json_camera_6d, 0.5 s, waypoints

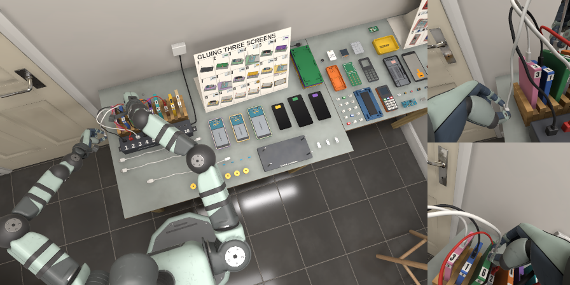R -349 -142 1127, -40 28 88, -15 -96 23, 1, tips 10 28 105, 15 46 106, 5 38 53, -8 36 47. L -466 -31 1190, 51 -10 85, 52 83 -21, 5, tips 12 -27 104, 14 -51 106, 5 -38 52, -8 -36 47. Base. Camera 1253, 2 -26 -96
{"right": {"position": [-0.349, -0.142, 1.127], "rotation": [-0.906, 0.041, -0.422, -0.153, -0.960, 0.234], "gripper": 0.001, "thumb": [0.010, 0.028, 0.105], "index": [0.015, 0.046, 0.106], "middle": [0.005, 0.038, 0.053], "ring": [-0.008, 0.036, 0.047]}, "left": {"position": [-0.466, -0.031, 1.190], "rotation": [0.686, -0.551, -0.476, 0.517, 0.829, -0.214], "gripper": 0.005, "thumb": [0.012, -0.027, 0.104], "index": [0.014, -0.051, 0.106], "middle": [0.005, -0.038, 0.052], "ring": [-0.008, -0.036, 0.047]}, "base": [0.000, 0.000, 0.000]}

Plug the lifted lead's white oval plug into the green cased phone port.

{"right": {"position": [-0.349, -0.140, 1.135], "rotation": [-0.905, 0.052, -0.423, -0.166, -0.957, 0.237], "gripper": 0.000, "thumb": [0.016, 0.058, 0.091], "index": [0.020, 0.018, 0.090], "middle": [0.005, 0.038, 0.053], "ring": [-0.008, 0.037, 0.047]}, "left": {"position": [-0.466, -0.031, 1.191], "rotation": [0.681, -0.559, -0.473, 0.527, 0.823, -0.213], "gripper": 0.000, "thumb": [0.014, -0.037, 0.101], "index": [0.015, -0.040, 0.102], "middle": [0.005, -0.038, 0.052], "ring": [-0.008, -0.036, 0.047]}, "base": [0.000, 0.000, 0.000]}
